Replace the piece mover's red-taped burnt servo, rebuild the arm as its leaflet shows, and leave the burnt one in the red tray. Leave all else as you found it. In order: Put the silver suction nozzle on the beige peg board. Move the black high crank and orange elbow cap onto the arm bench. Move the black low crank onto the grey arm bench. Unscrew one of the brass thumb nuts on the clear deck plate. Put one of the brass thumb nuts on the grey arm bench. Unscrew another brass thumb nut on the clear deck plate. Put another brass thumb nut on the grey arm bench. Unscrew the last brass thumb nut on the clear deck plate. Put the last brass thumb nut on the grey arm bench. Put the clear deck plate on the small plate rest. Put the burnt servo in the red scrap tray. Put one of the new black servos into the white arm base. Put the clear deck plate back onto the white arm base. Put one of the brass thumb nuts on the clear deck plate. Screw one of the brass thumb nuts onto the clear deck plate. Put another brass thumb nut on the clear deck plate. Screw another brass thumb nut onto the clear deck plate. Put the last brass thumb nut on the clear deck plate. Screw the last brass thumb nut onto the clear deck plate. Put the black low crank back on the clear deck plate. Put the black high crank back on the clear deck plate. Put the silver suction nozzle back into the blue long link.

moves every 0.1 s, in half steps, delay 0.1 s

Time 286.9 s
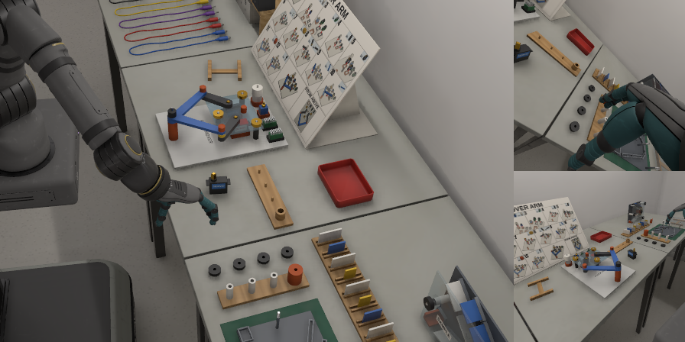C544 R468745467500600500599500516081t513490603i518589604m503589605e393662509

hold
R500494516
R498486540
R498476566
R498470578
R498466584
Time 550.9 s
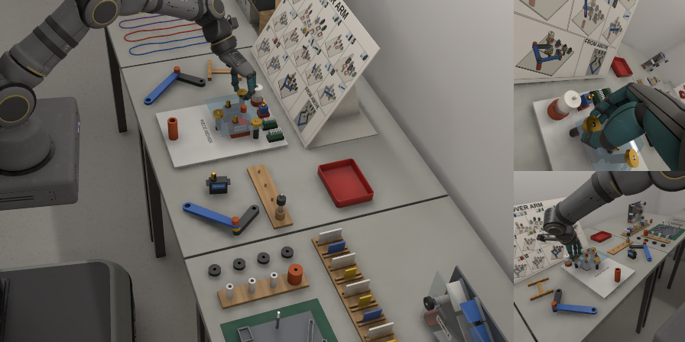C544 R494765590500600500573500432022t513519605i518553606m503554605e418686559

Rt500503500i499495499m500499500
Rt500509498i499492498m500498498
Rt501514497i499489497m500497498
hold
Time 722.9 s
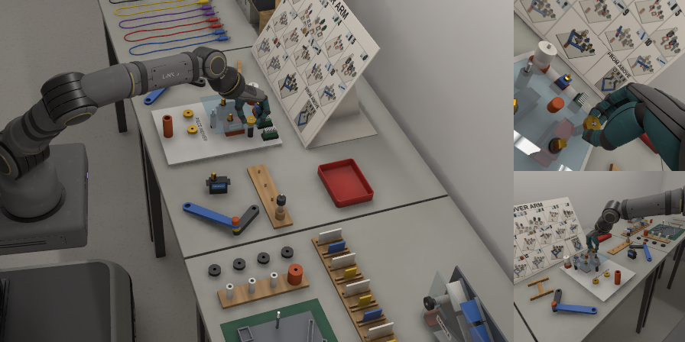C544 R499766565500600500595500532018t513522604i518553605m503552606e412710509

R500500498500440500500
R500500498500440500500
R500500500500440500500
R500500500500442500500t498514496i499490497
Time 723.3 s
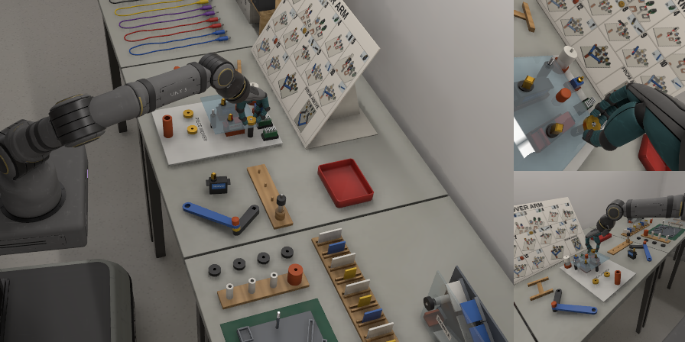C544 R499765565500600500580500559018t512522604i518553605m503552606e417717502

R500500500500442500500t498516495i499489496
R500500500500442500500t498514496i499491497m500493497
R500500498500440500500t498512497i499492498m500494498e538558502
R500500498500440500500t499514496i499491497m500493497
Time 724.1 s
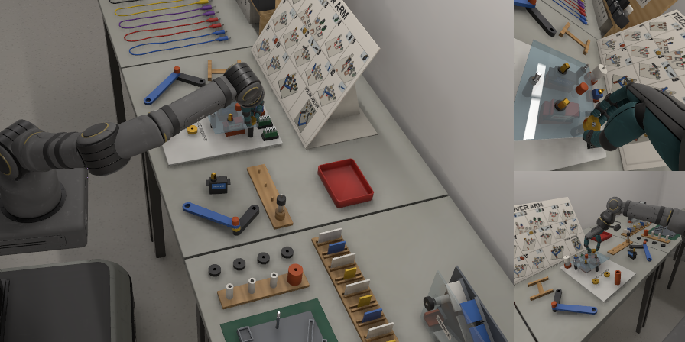C544 R499765565501600500530500595018t512522604i518553605m503551606e427733501

R500500498500452500500
hold
hold
hold
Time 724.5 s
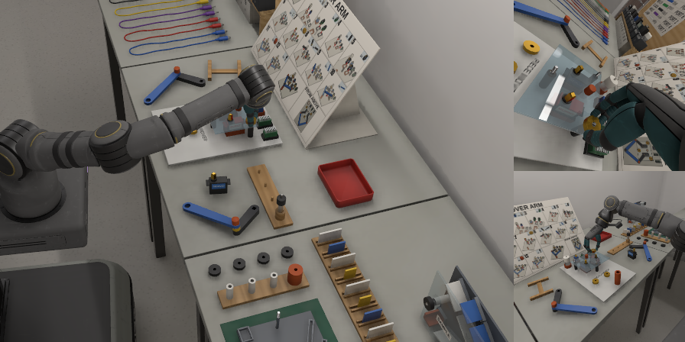C544 R499765565501600501504499600018t512522604i518553605m503552606e432737507

hold
hold
Rt500512497i500492498m501494498
Rt500504499i500497499m500498499
Rt500499500i500501500m500501500
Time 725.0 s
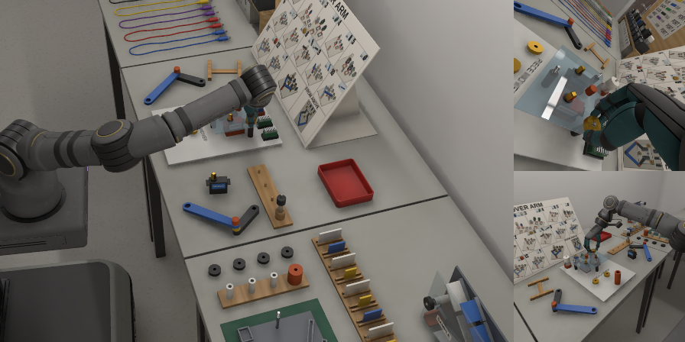C544 R499765565501600500502500600018t512522604i518554605m503552606e432737508

Ri499501500m500501500
Rt500498500i499502500m500502500
Rt500497500i500502500m500502500
Rt500494500i500505500m500507500
Rt500493500i500509500m500512499
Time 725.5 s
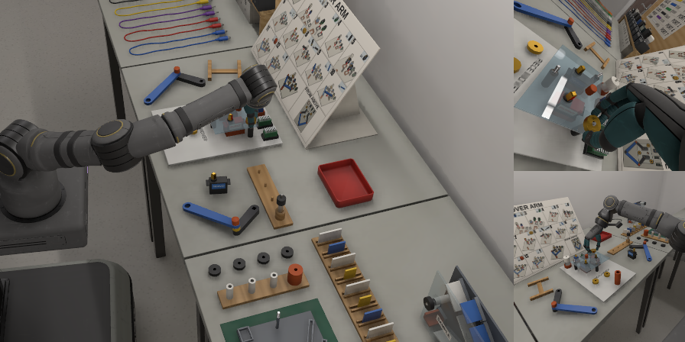C544 R499766565501600500502500600024t512519604i518557605m503555606e432737508

Rt500496500i500507499m501513498
Rt501499500i500504500m501508499
R500496500m500501500
R500490500m500497500
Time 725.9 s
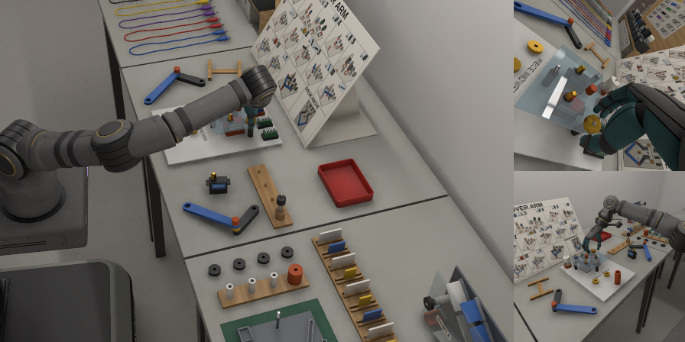C544 R499766565501600500502500600039t512514604i518564605m504567605e432737508

R498482500500502500500i500499500m500497500
R498478498500516500500m500498500
R500478498500534500500
R500486498500560500500e468470450
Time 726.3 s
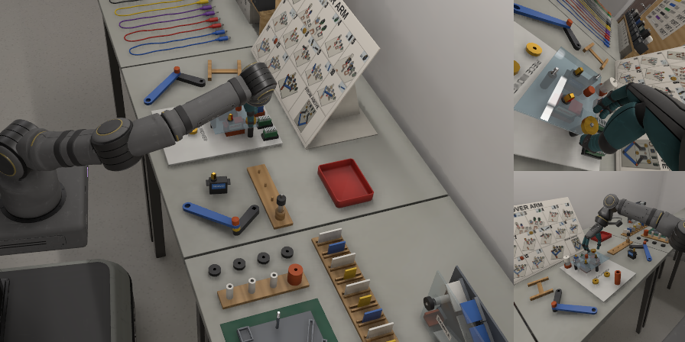C544 R499764565500600500504500600037t513515604i518564605m504564605e432736508

R500492500500580500500
R500498500502594500500
R500498500502600500500
R500500498502602500500
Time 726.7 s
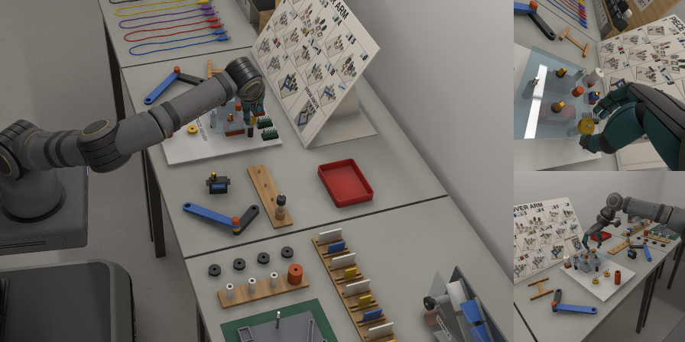C544 R499762565500600499539500592036t513515604i518564605m503564605e426730501

R500500498502602500500
R500502498502602500500e442410544
R500502500502602500500
R502500500502604500500
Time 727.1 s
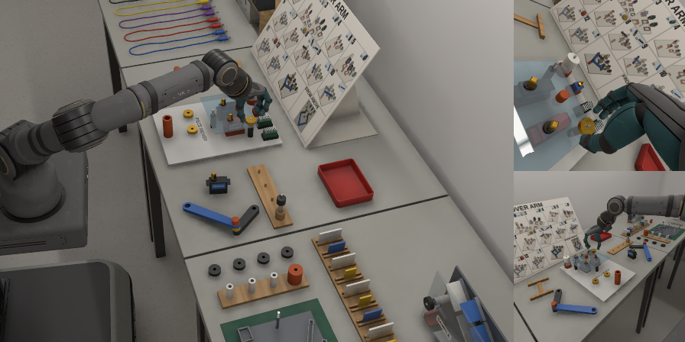C544 R499762565500600500580500560036t513515604i518564605m503564605e416716502

R502498500500604500500
R502494498500604498500e482462584
R502494498500604498500
R502494498500604496500
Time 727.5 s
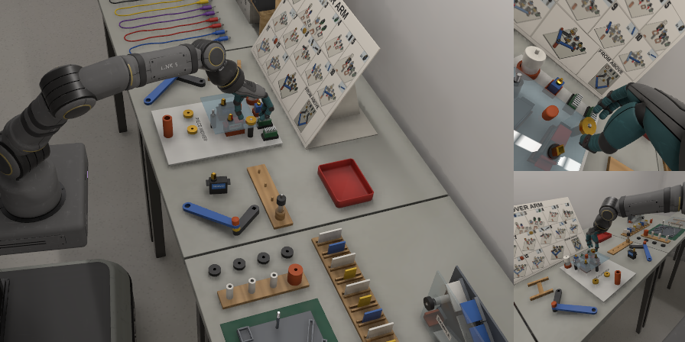C544 R499763565499600500600501509036t513515604i518564605m503564605e411707515

R500496498500604498500
R500498500500604498500
R500500500500602500500
R500500500498590500500
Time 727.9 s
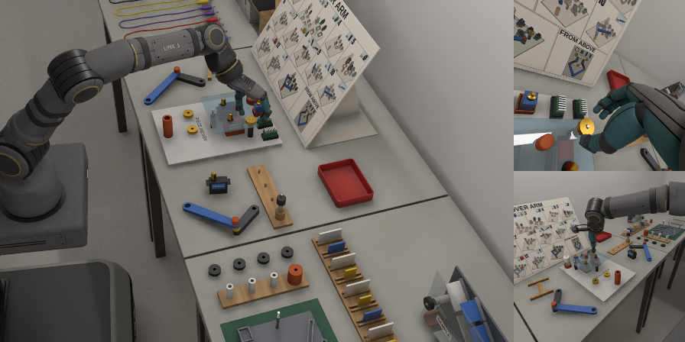C544 R500762565500600501590500456036t513515604i518564605m503564605e413707525

R498502500498574500500e542544550
R498508500498548500500
R498516498
R500520498
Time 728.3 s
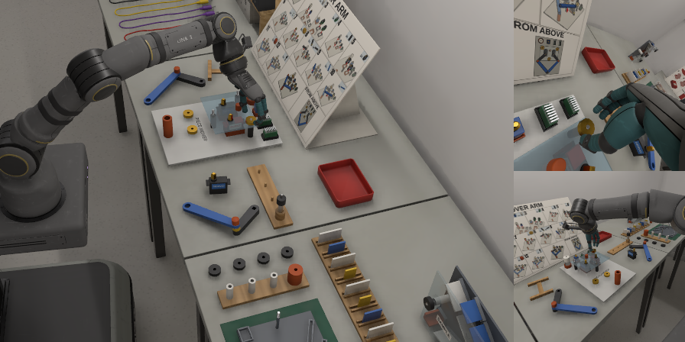C544 R500762565501600500562500422036t513515604i518564605m503564605e420714534

R500520498
R500514498
R500508500
hold
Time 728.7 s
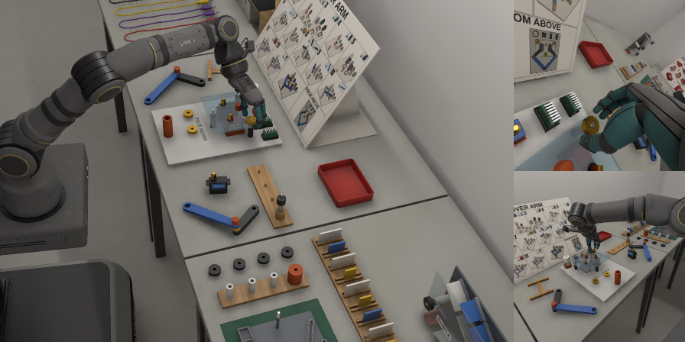C544 R500765565501600500560500420036t513515604i518564605m503564605e421714534

hold
hold
Rt500502500i500497500m500498500
Rt500504500i500495500m500495500
Rt500504500i500495500
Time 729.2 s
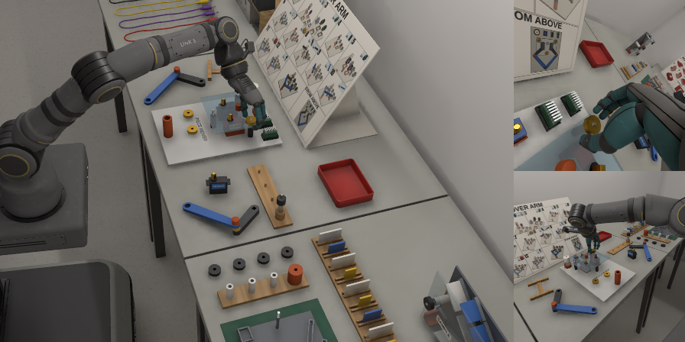C544 R500766565501600500560500420035t513516604i518562605m503563605e421714534

Rt500504500i500495500m500495500
Rt500504500i500495500m500495500
Ri500495500
Rt500503500i500495500m500495500
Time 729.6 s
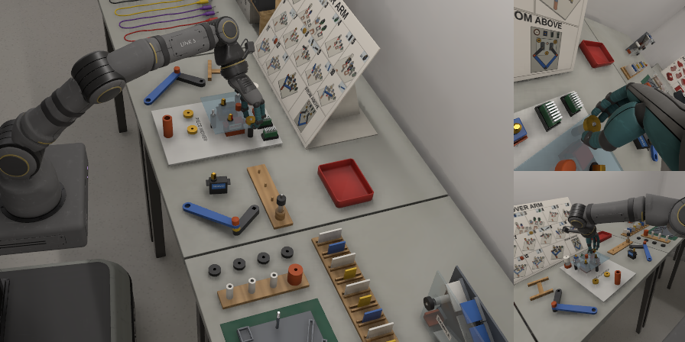C544 R500766565501600500560500420024t513520604i518556605m504557605e421714534

Rt500499500i500499500m500495500
hold
R500500498t500504500i500496499m500500499
Rt500510498i499492498m500498499
Rt501513497i499491497m500497498
hold
Ri500491498m500496499
Ri500491498
R500498498500498500500t500512497
R500498500500484500500
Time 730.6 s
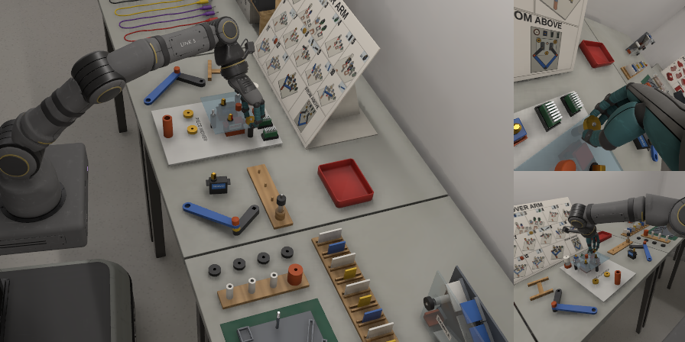C544 R500766565501600500560500420019t513522604i518553606m503553605e421714534

R500498500500468500500t500513497i499491497
R500498500500450500500
R500498500500440500500i499490497
R500500500500434500500t500514496m501496498
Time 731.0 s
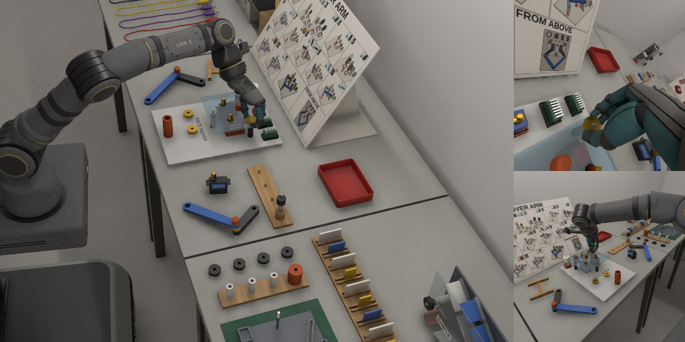C544 R500766565501600500575499434019t513522604i518553606m503553605e418711530

R498498500500432500500t500515496
R498498500500432500500i499489496e470478452
R498498500500432500500t501516495i499488496m500495498
R498498500500432500500
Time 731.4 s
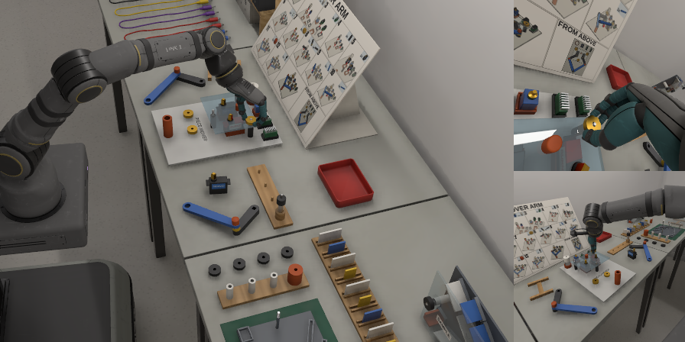C544 R500766565501600500592499461019t513522604i518553606m504553605e414708526

R498498498500432500500
R498498498500430500500
R500498498500430500500
R500498500502430500500
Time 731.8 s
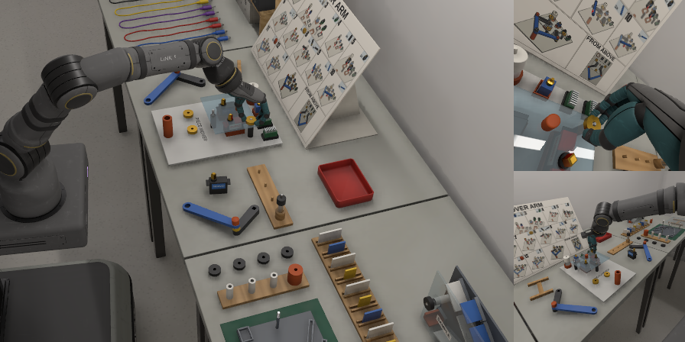C544 R499765565501600500600499496018t513523604i518554606m503553605e411706519

R500498500502432500500e514528438
R500498500502432500500
R498498500500432500500
R498498498500432500500
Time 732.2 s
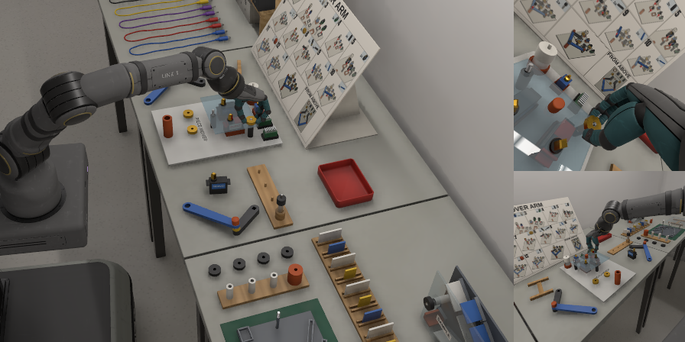C544 R499765565501600500595499532018t513523604i518554606m503553605e411709510

R498500498500432500500
R498500498500430500500
R498500498500430500500
R498500498500430502500
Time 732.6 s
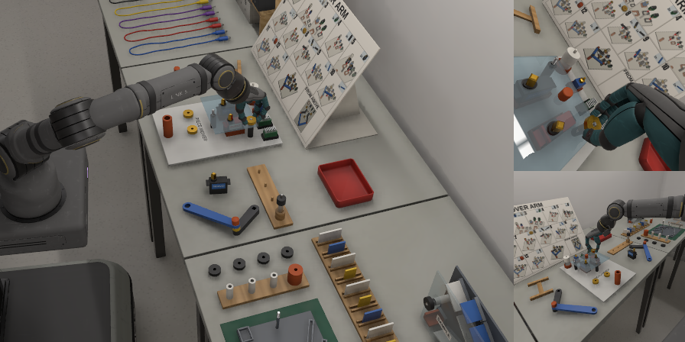C544 R499765565501600500577499563018t513523604i518554606m503553605e416717501

R498500498500432502500t500514496
R498500498500432500500e544566496
R496500498500432500500
R498500498500430500500
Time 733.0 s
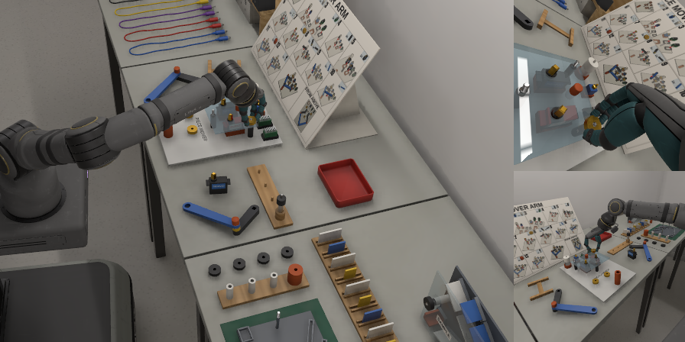C544 R499765565500600500550500587018t512523604i518554606m503553605e422727499

R498500498500432500500
R498500496500434500500
R498500496500442500500
R498500496500458500500
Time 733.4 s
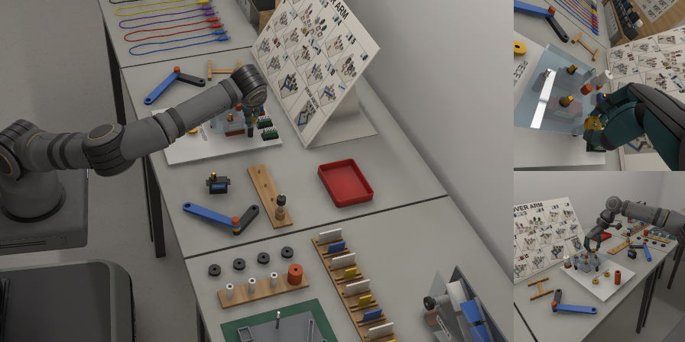C544 R499765565500600501512499599018t512523604i518554606m503554605e430736504

hold
hold
hold
hold
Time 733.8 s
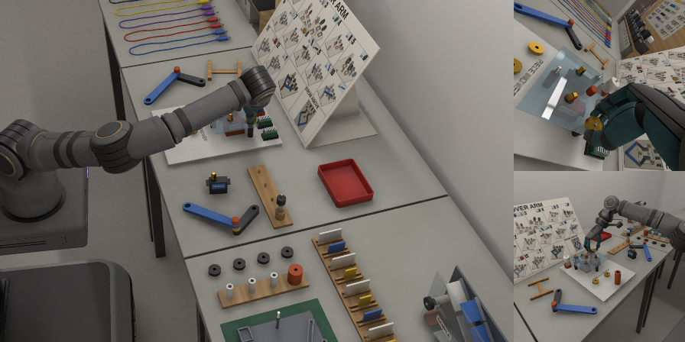C544 R499765565500600501502499600018t511523604i518553606m503554605e432737507

hold
R500498498500500500500
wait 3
Rt502509498i500492497m501496499
Rt500501500i500499500m500499500
Rt500499500i500501500m500501500
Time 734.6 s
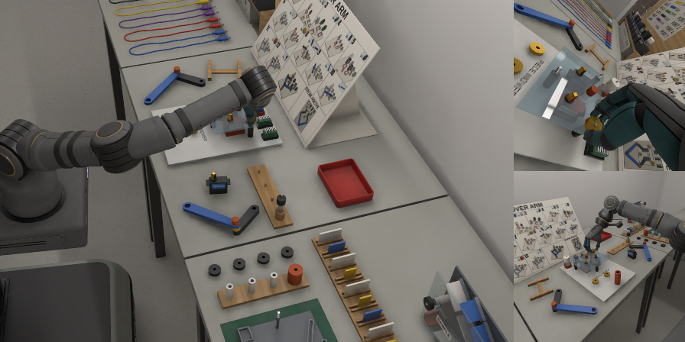C544 R499765565500600501501499600019t511523604i518553606m503554605e432737507

Rt500499500i499502500m500502500
Rt500498500i500502500m500502500
Rt500497500i500502500m500502500
R500500500t500493500i500509499m500508499
Rt501494500m501509499
Rt501496500i500506499m501506499
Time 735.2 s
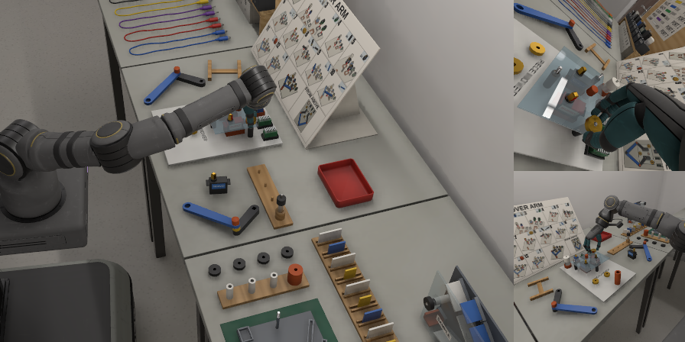C544 R499765565500600501501499600027t511519604i518558606m503558606e432737507

Rm501502500
R500496500
R502488502
R502480502498506500500m500499500
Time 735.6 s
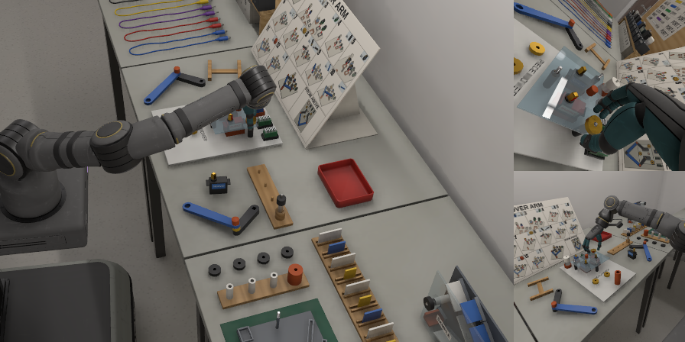C544 R499765565500600501502499600037t512515604i518564605m504564605e432737507

R502478502498522500500
R502480500498542500500
R502486498500568500500i500499500
R500492498500586500500
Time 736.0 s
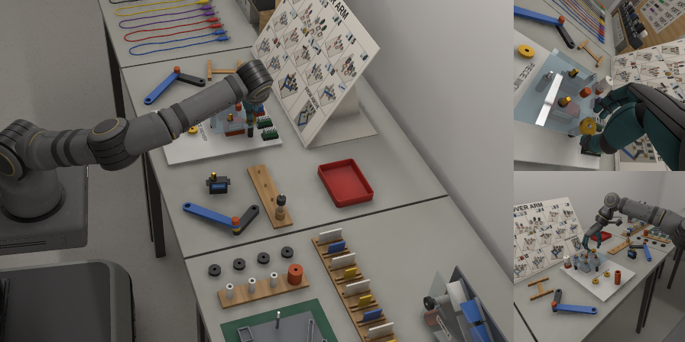C544 R499762565500600500514500599037t512515604i518564605m504564605e431735507

R500498498502596500500e440434456
R500500500502600500500
R500500500502602500500
R500500500502602500500
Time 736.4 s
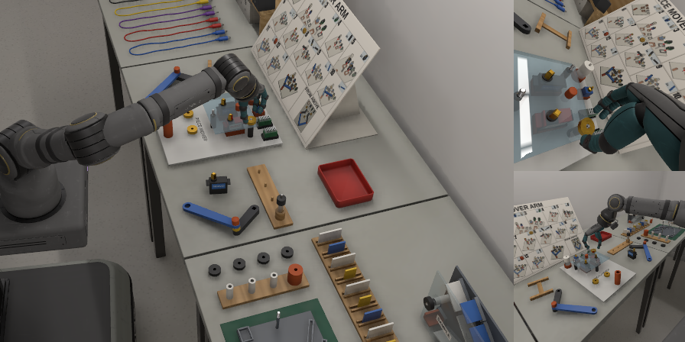C544 R499762565500600499565501576036t512515604i518563605m504564605e420722500

R500500498502604500500e440410554
R502500498502604500500
R502500498500604498500
R502498498500604498500
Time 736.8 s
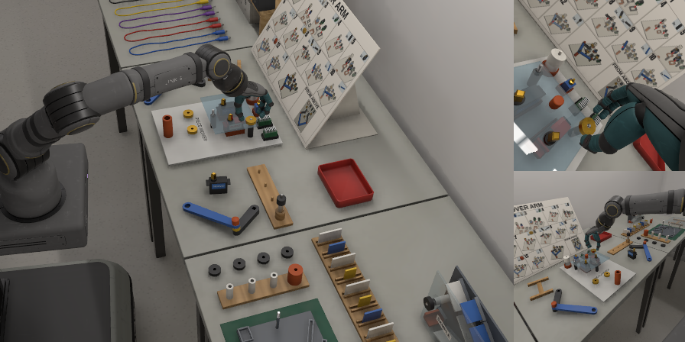C544 R499762565499600500592501538036t512515604i518563605m504564605e413712506

R502496498500604498500e486470582
R502494498500604498500
R502496498500604498500
R500496498500604498500
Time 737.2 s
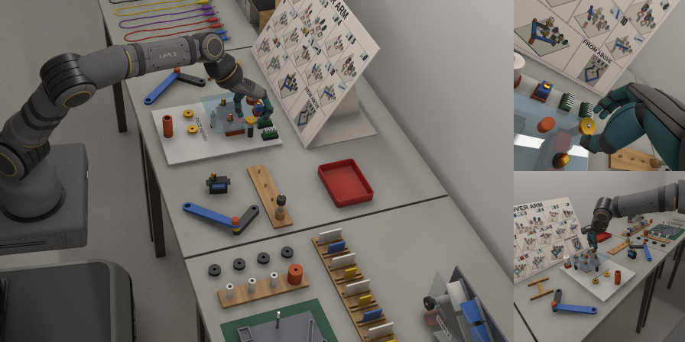C544 R500762565499600500598501478036t512515604i518563605m504564605e411706522

R500498498500604498500
R500498500500598498500e548542562
R498500500498586500500
R498504500498566500500
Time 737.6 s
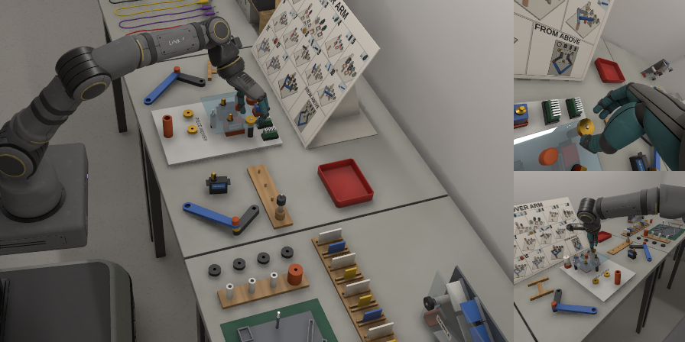C544 R500762565501600501574500432036t512515604i518563605m504564605e417711531

R498510500498542500500
R500516500
R500520500
R500518500
